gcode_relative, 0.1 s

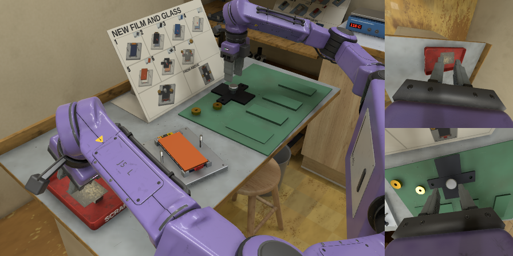R 493 -420 88, 0 0 -100, -36 -93 0, 45. L 672 236 159, 46 -20 -86, 79 -34 50, 26. Base. Camera 287 637 654, 25 -76 -59, -95 -31 0

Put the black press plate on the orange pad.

T1 G91 G1 X-0.1 Y-0.3 Z0.2 A0.0 B0.0 C0.0 S44.9
